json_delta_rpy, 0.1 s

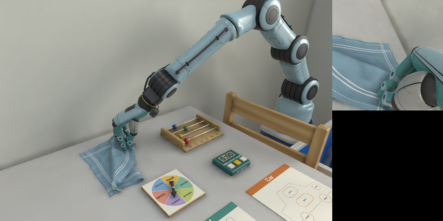R 431 830 758, 1 2 -100, 63 77 3, 0, tips 18 54 148, 26 62 150, 6 59 149, -15 58 145, -33 60 130. Camera -239 1174 1267, 71 -55 -45, -61 -79 1

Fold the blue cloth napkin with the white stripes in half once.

{"arm": {"position": {"x": -0.7, "y": -0.1, "z": 4.0}, "thumb": {"thumb_x": -1.4, "thumb_y": -12.8, "thumb_z": 5.0}, "index": {"index_x": 0.7, "index_y": 7.1, "index_z": 2.6}, "middle": {"middle_x": -0.5, "middle_y": 4.5, "middle_z": 1.6}, "ring": {"ring_x": 0.0, "ring_y": 2.1, "ring_z": 0.0}, "little": {"little_x": -0.1, "little_y": 2.3, "little_z": -0.4}}}
